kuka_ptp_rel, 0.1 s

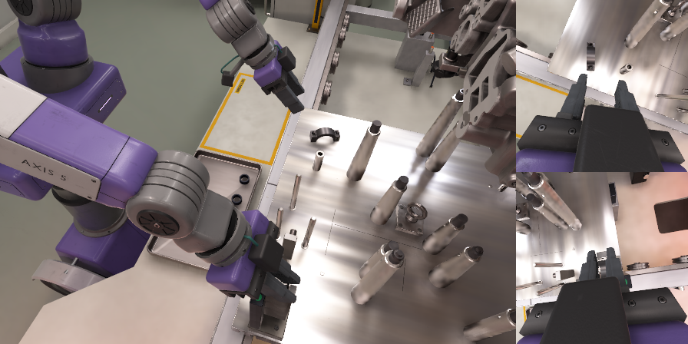R joints 4 43 -2 73 -28 25 9, 696 -254 384, 62 0 -78, 0 -100 0, 15. L joints -9 39 -1 97 -75 28 78, 619 157 356, 59 12 -80, 21 -98 0, 44. Torso joints 194. Camera 691 -403 852, -15 56 -81, 96 29 2

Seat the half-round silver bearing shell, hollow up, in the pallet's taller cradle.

R: PTP_REL {A1 -0.16, A2 -0.17, A3 -0.26, A4 0.45, A5 -0.14, A6 -0.54, A7 0.28}
R: GRIP(29.5)
